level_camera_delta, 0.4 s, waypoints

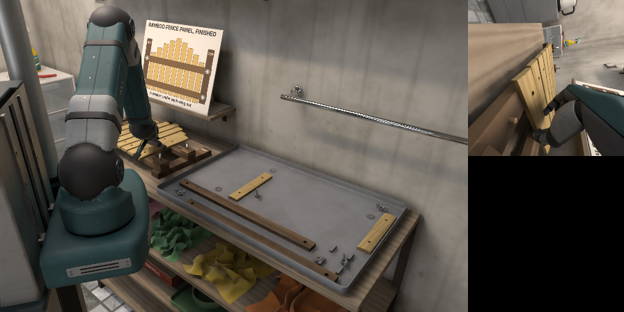R -266 588 1230, 45 74 50, -63 -13 77, 19, tips 15 24 124, 15 71 125, 6 45 62. Base. Camera 650, 0 46 89, 100 0 0

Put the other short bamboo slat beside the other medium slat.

R501501500500500500507t500495500i500505500m500500500 B500500501
